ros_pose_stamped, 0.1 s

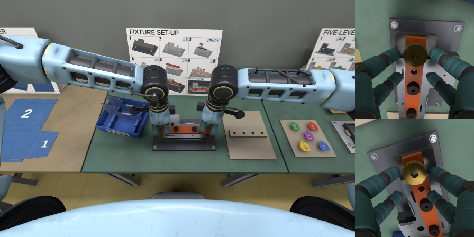R 384 -113 107, 0 0 -100, -96 28 0, 35, tips 19 -26 131, 19 26 132, -19 25 131, -19 -25 131. L 380 57 106, 0 0 -100, 100 4 0, 35, tips 19 26 131, 19 -26 131, -19 -25 131, -19 26 131. Base. Head 0 58. Camera 123 0 583, 53 0 -85, 0 -100 0
right_pose: {position: {x: 0.3845, y: -0.1130, z: 0.1066}, orientation: {x: -0.601, y: 0.799, z: -0.002, w: 0.002}}
right_gripper: {position: 0.0352}
right_thumb: {thumb_x: 0.0189, thumb_y: -0.0257, thumb_z: 0.1314}
right_index: {index_x: 0.0186, index_y: 0.0257, index_z: 0.1316}
right_middle: {middle_x: -0.0186, middle_y: 0.0253, middle_z: 0.1309}
right_ring: {ring_x: -0.0186, ring_y: -0.0251, ring_z: 0.1307}
left_pose: {position: {x: 0.3801, y: 0.0567, z: 0.1063}, orientation: {x: -0.694, y: -0.720, z: 0.002, w: 0.001}}
left_gripper: {position: 0.0354}
left_thumb: {thumb_x: 0.0190, thumb_y: 0.0257, thumb_z: 0.1313}
left_index: {index_x: 0.0186, index_y: -0.0259, index_z: 0.1313}
left_middle: {middle_x: -0.0186, middle_y: -0.0253, middle_z: 0.1309}
left_ring: {ring_x: -0.0186, ring_y: 0.0255, ring_z: 0.1310}
base: {forward: 0.0000, left: 0.0000, turn_left: 0.000}
head: {pan: 0.001, tilt: 1.015}

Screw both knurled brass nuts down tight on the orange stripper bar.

right_pose: {position: {x: 0.3725, y: -0.1143, z: 0.1070}, orientation: {x: -0.828, y: 0.560, z: 0.000, w: 0.002}}
right_gripper: {position: 0.0351}
right_thumb: {thumb_x: 0.0189, thumb_y: -0.0255, thumb_z: 0.1314}
right_index: {index_x: 0.0186, index_y: 0.0254, index_z: 0.1315}
right_middle: {middle_x: -0.0186, middle_y: 0.0254, middle_z: 0.1308}
right_ring: {ring_x: -0.0186, ring_y: -0.0247, ring_z: 0.1309}
left_pose: {position: {x: 0.3912, y: 0.0604, z: 0.1068}, orientation: {x: -0.425, y: -0.905, z: -0.001, w: -0.002}}
left_gripper: {position: 0.0351}
left_thumb: {thumb_x: 0.0190, thumb_y: 0.0255, thumb_z: 0.1313}
left_index: {index_x: 0.0186, index_y: -0.0257, index_z: 0.1312}
left_middle: {middle_x: -0.0186, middle_y: -0.0249, middle_z: 0.1313}
left_ring: {ring_x: -0.0186, ring_y: 0.0256, ring_z: 0.1315}
base: {forward: -0.0001, left: -0.0001, turn_left: 0.000}
